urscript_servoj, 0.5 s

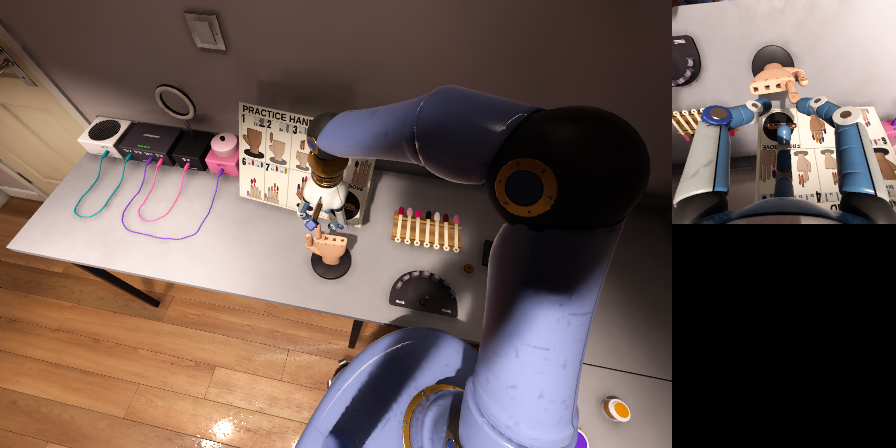R joints -35 30 31 101 -15 50 -5, 291 412 236, -3 6 -100, 23 97 6, 33, tips 0 -25 146, 21 13 146, -21 12 146. Torso joints 597. Base. Head 33 59. Camera -3 189 825, 43 28 -86, 54 -84 0
servoj([-0.6178, 0.5291, 0.5361, 1.7694, -0.2690, 0.8783, -0.0838])
rq_move(195)
set_thumb([0.000, -0.025, 0.146])
set_index([0.021, 0.013, 0.146])
set_middle([-0.021, 0.012, 0.146])
set_torso([0.597])
set_base([0.000, 0.000, 0.0000])
set_head([0.5764, 1.0317])

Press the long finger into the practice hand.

servoj([-0.2704, 0.3839, 0.5780, 1.9110, -0.1981, 0.8903, -0.5533])
rq_move(233)
set_thumb([0.000, -0.019, 0.144])
set_index([0.013, 0.008, 0.144])
set_middle([-0.013, 0.007, 0.144])
set_base([0.000, 0.000, -0.0002])
